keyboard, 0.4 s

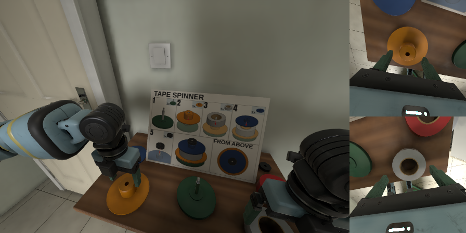R 229 339 104, 0 100 0, 97 0 -23, 110. L -155 348 218, 0 100 0, 97 0 -23, 76. Base. Head 13 30. Camera 415, 0 50 87, 100 0 0

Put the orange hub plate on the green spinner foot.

R> d3 f10 w1
